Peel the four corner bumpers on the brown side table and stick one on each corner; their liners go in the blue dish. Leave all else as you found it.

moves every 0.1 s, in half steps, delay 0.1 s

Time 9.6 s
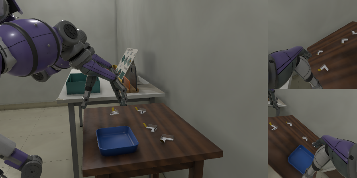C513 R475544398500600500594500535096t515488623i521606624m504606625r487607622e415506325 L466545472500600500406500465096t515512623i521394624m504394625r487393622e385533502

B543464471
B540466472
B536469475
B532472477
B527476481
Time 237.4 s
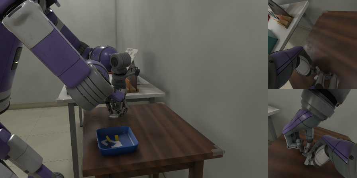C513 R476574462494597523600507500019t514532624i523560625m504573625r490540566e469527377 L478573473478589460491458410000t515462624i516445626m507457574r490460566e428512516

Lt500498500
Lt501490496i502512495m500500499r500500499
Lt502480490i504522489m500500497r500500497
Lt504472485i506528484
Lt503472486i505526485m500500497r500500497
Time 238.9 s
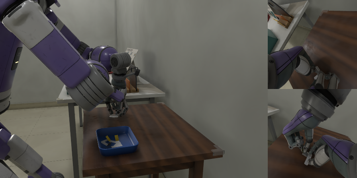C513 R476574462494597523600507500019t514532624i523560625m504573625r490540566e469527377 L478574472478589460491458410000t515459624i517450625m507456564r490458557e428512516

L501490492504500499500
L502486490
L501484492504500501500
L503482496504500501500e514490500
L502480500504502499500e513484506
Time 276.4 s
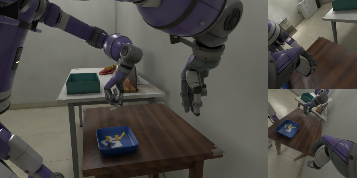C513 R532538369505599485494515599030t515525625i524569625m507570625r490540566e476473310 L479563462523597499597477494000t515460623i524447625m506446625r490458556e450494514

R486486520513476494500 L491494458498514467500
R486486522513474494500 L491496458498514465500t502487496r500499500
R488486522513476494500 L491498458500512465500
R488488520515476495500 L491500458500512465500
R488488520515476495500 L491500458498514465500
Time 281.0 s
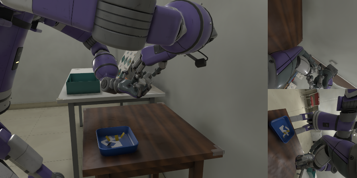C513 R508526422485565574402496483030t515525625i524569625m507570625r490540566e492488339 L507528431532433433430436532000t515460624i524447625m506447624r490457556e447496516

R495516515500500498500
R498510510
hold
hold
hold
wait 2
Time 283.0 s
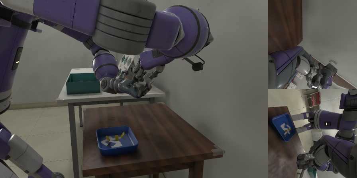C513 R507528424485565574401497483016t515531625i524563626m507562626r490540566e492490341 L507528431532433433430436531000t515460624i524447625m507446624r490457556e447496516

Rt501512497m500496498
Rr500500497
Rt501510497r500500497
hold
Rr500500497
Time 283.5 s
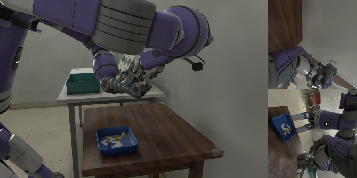C513 R507528424485565574401497483014t515534624i524562625m507562625r490540562e492490341 L507528431532433433430436532000t515460624i524447625m507446624r490457556e447496516

hold
hold
Rr500501498 Lt501493498i499504499m499503499
Lt500499500i500501500m500501500
Lt500501500i500499500m500499500
Rr500501498 Lt500501500i500498500m500498500
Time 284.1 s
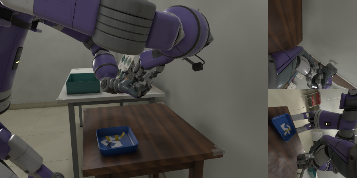C513 R507528424485565574401497483014t515534624i524562625m507562625r490541557e492490341 L507528431532433433430436532000t515461624i524447626m507446625r490457556e447496516

Lt500502499i500497499m500497499
Lt500502500i500497500m500497500
Lt500503500i500497500m501496500
Lt500502500
hold
Lm500497501
hold
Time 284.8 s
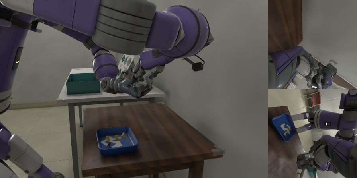C513 R507528424485565574401497483014t515534624i524562625m507562625r490542556e492490341 L507528431532433433430436532008t514465624i524442625m507442624r490457556e447496516

Lm500497501
L497504506
L493514515
R500500500 L490524523i500499500m500499501r500500501
L488526524i500498500m499501500r500502505
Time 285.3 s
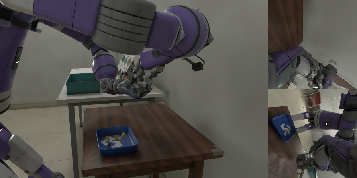C513 R507528424485565574401497483014t515534624i524562625m507562625r490542556e492490341 L506530433532433433430436532009t514465624i524442625m507439625r490457556e446496516

L490520521t500501500m499501500r500501505e481514507
L496510511r500501505
Lr500501505
hold
Lr500501503
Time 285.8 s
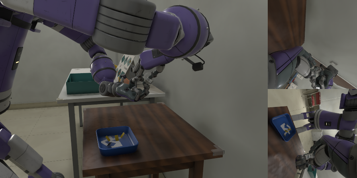C513 R507528424485565574401497483014t515534624i524562625m507562625r490542556e492490341 L505534437532433433430436531011t514466624i524441625m506440625r490459564e443498517

R501496496 L497504506503500496500
R502492490 L493512515505500495500
R503486484 L492516521512500490500
R504482478m499495498r500501500 L492510523519502483500
R498486475498498498500e499484482 L494504523524504476500
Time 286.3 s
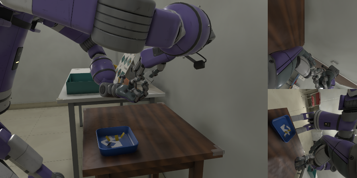C513 R508526422486565574401497483014t515534624i524562625m507562625r490542556e491490340 L503536439528436429427438528011t514466624i524440625m506440625r490460566e442498518

R491496472495494495500 L494504523527504474500
R483506469493490493500 L494504523527504474500e485492514
R477514470493488491500 L494502523527502474500e481494515
R473518471492488490500 L494502521527502474500
R473520469490488488500 L494500521527504474500
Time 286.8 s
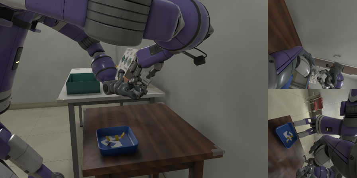C513 R504527414485570570403502476013t515534624i524562625m506562625r490543556e490487334 L501538445512450414414451516011t514466624i524440625m506440625r490460566e439496521

R473520471490488488500 L495502519529504475500
R473520471492490490500 L492502521529502475500
R475520471492490490500 L492500521526502476500
R475520471492488490500t500509498i499494499 L493500519526504476500
R472520473492488488500 L493502519527504474500
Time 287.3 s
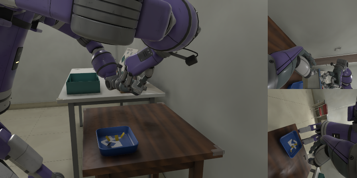C513 R497533405486577562406510466013t515534624i524562625m506562625r490543556e487486327 L498539450500473404405469508011t514466624i524440625m506440625r490460566e436491525

R473520471490488488500e491490480 L494500521527504474500
R473520471490488490500 L492500521527504474500
R472520473492488490500 L493500519527504474500
R473522471492488488500 L493500519527504474500
R475520471492488488500 L491500517526504476500
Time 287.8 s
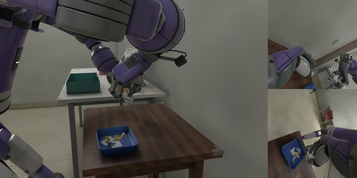C513 R489538398487583554412516455013t514533625i524562626m506562625r490543556e484485322 L496540455493499400401491507011t514466624i524440625m506440625r490460566e433487528

R473520471490488490500 L491500519529502475500
R470520473490488490500 L491500519527502474500
R472520473492488488500 L491500519527504474500
R473522471492488488500 L493500519529504475500
R473520471490490490500 L491500517527504474500
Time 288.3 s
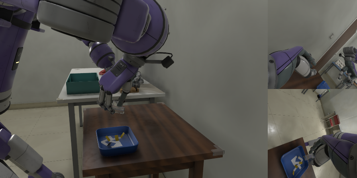C513 R482544390491588546420521444013t514533625i524562626m506562625r490543556e480485317 L494541460494526404401513510011t514466624i524440625m506440625r490460566e427483531

R473520471490490490500 L489502516527504474500e482482509
R472520473492488490500 L491502519527504474500
R472520473492488488500 L491500517526504476500
R473522471490488488500 L491502517526502476500
R473520471490488488500 L489500516527504474500
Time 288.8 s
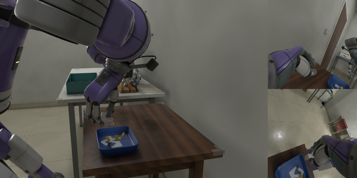C513 R475550382496592538429524434013t514534625i524562626m506562625r490543556e477485314 L491542465500550414407532519011t514466624i524440625m506440625r490460566e422479534

R471522471492488490500 L489502518527504474500
R470522473492490490500 L489502516527504474500
R473524471490490488500 L489502516529502475500
R473524471490488488500e491502492 L489502516529502475500
R473526471492488490500 L487502514526504476500
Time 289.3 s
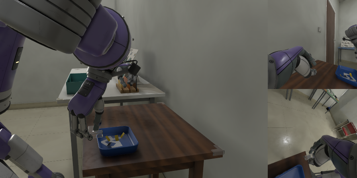C513 R468556373502595530439525425013t514534625i524562626m506562625r490543556e473487310 L489544471512570429417546531011t514466624i524440625m506440625r490460566e414476536

R474528473492490490500 L489502514527504474500
R476532476492490490500 L489504516527504474500
R481534480493492493500 L487504516527504474500
R488534488497496495500 L487504516526504476500
R495534495498498498500 L489504514526502476500
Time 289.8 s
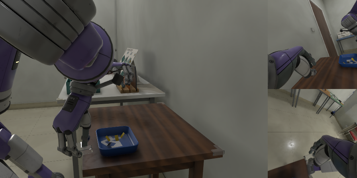C513 R462565367507597524447524418013t514534625i524562626m506562625r490543556e470490309 L486545476528580448431555547011t514466624i524440625m506440625r490460566e406475537

R498530500 L492504513522502477500
R500526500 L492504511517502483500
R500518500 L494502509512502488500
hold
hold
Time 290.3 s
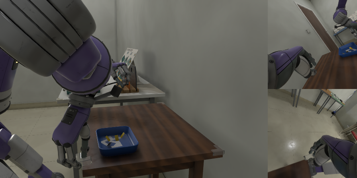C513 R461571367508597524448524418013t514534625i524562626m506562625r490543556e470493310 L485546479540583461441556558011t514466624i524440625m506440625r490460566e400475537

hold
hold
Rt502510497i499494498m501496498
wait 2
R500514500
R500528502
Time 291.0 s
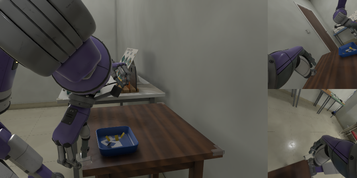C513 R461571367508597524448524418013t515534625i524562625m507562625r490543556e470493310 L485546479540583461441556557011t514466624i524440625m506440625r490460566e400475537

R501532504
R503526507
R507516509
R510506514
R511502516
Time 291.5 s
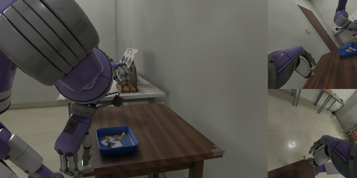C513 R462578368508597524448524418013t515534625i524562625m507562625r490543556e470496313 L485546479540583461441556557011t514466624i524440625m506440625r490460566e400475537

R509502516
R507502509i498493497
Rt500509497i498491497m500493498
Rt500510497i498489496m499492497
Rt501511497
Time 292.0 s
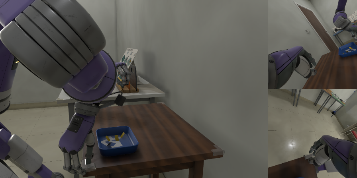C513 R463578370508597523448524418013t516535624i524563625m507563625r490543556e472497315 L485546479540583461441556557011t514466624i524440625m506440625r490460566e400475537

Rt500508498i498492498m500494498
R505504507t500503499i499497499m501498499
R507504507t500499500i500501500m501501500
R507504507t500498500i500501500m500501500
R505502505t500497500i500501500m500501500
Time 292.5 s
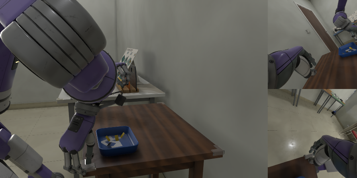C513 R464578371508597523448524418014t515536624i524565626m507565625r490543556e472498315 L485546479540583461441556557011t514466624i524440625m506440625r490460566e400475537

R500498498t500496501i500501500m500501500
R496494489t500496500m500501499 L500500500
R489494480i499501499
R484498475t500497500i499500500m500501500r500499502
R485502479t500497501i500499500m500499501r500499505 L500500500502500500500
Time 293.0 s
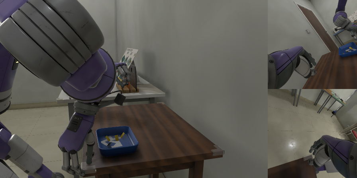C513 R463577369508597524448524418021t515531624i524567626m506567625r490543556e471496313 L485546479540583461441556557011t514466624i524440625m506440625r490460566e400475537

R492504488t500497500i500498500r500499505
R497510495t500498500r500499505
R498516498r500499505
R498520500r500499504
R500522500
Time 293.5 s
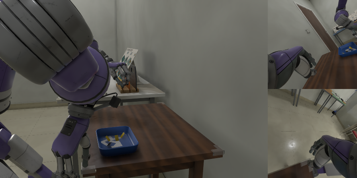C513 R461578366509597524448525418024t515527624i524566625m506566626r490541563e469495311 L485546479540583461440556558011t514466624i524440625m506440625r490460566e400475537

hold
R500522502
Rt501502501
hold
hold
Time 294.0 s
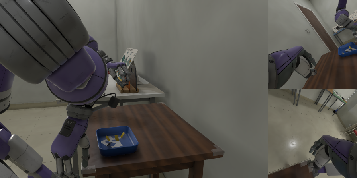C513 R461578366510596525448527419025t515527624i524566625m506566626r490541565e468495310 L485546479540583461440556558011t514466624i524440625m506440625r490460566e400475537

Rt500502501
hold
R502520502t500503501
R502512502
R502502502
R502484502
R500464500 L500500500
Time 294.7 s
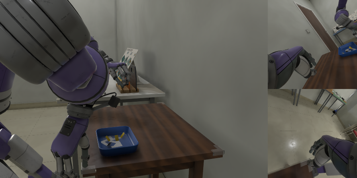C513 R461577366509596525448526418022t515529625i524566625m506566626r490541565e468495310 L485546479540583461440556558011t514466624i524440625m506440625r490460566e400475537

R500450500t500499499
R500452500r500499501
R500470500
Rt500499500
hold
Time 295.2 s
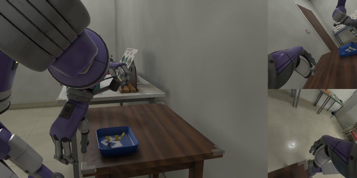C513 R461567366508597524448525418023t515528624i524566625m506566626r490540566e468491308 L485546479540583461440556558011t514466624i524440625m506440625r490460566e400475537

hold
hold
R504482511t500497500i500502500m500502500 Lt501504500i499496500m500496500
R510460522t500492500i500508500m500508500e522488512 Lt501509500i499491500m500491500
R515442531t500487500i500513500m500513500 Lt500514500i500486500m500486500
R518436536 Lt500516500i500484500m500484500
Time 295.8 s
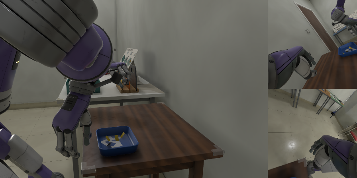C513 R462562369508597524448525418033t515523624i524571625m506571626r490540566e471490310 L485546479540583461440556558023t515472624i523434625m506434625r490460566e400475537

R515442531
R512454524
R507474516
R503492507
hold
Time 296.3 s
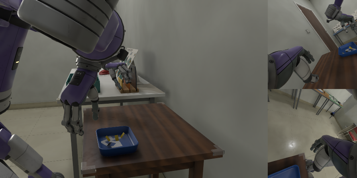C513 R465550375508597524448524418050t515514624i524579625m506579626r490540566e477487315 L485546479540583461440556558050t515485624i524421625m506420625r490460566e400475537

hold
hold
hold
hold
hold
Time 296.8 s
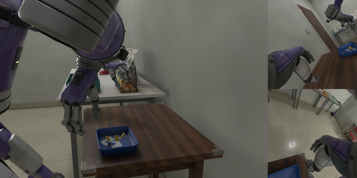C513 R465550375508597524448524418050t515514624i524579625m506579626r490540566e477487315 L485546479540583461440556558050t515486624i524421625m506420625r490460566e400475537

hold
hold
hold
hold
hold
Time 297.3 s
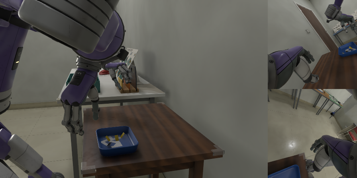C513 R465550375508597524448524418050t515514624i524579625m506579626r490540566e477487315 L485546479540583461440556558050t515486624i524421625m506420625r490460566e400475537

done
